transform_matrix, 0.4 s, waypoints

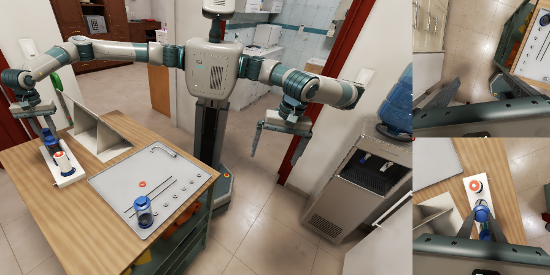R 632 -590 181, 0 0 -100, 60 -80 0, 37. L 587 345 298, 0 0 -100, 0 -100 0, 128. Base. Camera 1125 201 727, -79 -15 -60, -24 97 8
right matrix: 0.798 0.602 -0.001 0.632 0.602 -0.798 0.001 -0.590 0.000 -0.001 -1.000 0.181; gripper: 0.037
left matrix: 1.000 0.001 -0.002 0.587 0.001 -1.000 0.000 0.345 -0.002 0.000 -1.000 0.298; gripper: 0.128
base: 0.000 0.000 0.000

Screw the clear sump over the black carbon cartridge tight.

right matrix: 0.800 0.599 -0.002 0.632 0.599 -0.800 0.002 -0.590 -0.001 -0.002 -1.000 0.183; gripper: 0.051
left matrix: 1.000 0.001 -0.001 0.587 0.001 -1.000 0.000 0.346 -0.001 0.000 -1.000 0.298
